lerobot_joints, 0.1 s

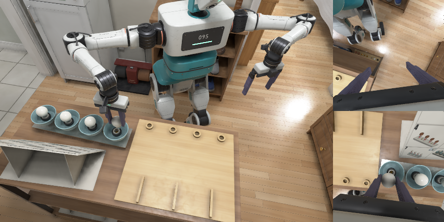R joints 80 96 -74 117 -86 95 52, 323 -461 147, 0 0 -100, -51 -86 0, 48. L joints 99 65 -89 129 -81 94 -115, 344 250 162, 0 0 -100, 0 100 0, 128. Torso joints 305. Base. Camera 893 -443 935, -57 22 -79, 32 95 3
{"right_j1.pos": 80.5, "right_j2.pos": 95.9, "right_j3.pos": -74.3, "right_j4.pos": 117.0, "right_j5.pos": -86.2, "right_j6.pos": 95.2, "right_j7.pos": 52.2, "right_grip.pos": 38, "left_j1.pos": 99.2, "left_j2.pos": 64.6, "left_j3.pos": -89.2, "left_j4.pos": 129.1, "left_j5.pos": -81.1, "left_j6.pos": 94.5, "left_j7.pos": -115.0, "left_grip.pos": 100, "t1.pos": 305.3, "forward.pos": 0.0, "left.pos": 0.0, "turn_left.pos": 0.0}

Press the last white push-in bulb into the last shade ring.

{"right_j1.pos": 79.6, "right_j2.pos": 97.2, "right_j3.pos": -74.9, "right_j4.pos": 116.2, "right_j5.pos": -86.8, "right_j6.pos": 94.0, "right_j7.pos": 50.0, "right_grip.pos": 30, "left_j1.pos": 99.2, "left_j2.pos": 64.5, "left_j3.pos": -89.2, "left_j4.pos": 129.1, "left_j5.pos": -81.2, "left_j6.pos": 94.5, "left_j7.pos": -115.0, "left_grip.pos": 100, "t1.pos": 305.3, "forward.pos": 0.0, "left.pos": 0.0, "turn_left.pos": 0.0}
